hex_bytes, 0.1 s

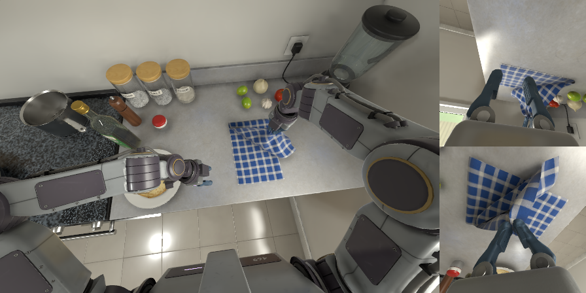R 196 472 251, -1 100 0, 68 0 -73, 2. L -43 508 90, 45 89 5, -10 0 100, 33. Base. Head -7 69. Camera 1536, 0 93 36, 100 0 0

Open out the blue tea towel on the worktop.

86C8057C67F7802719F0476F7EE8E37EF7A77EF8B3800800800800800
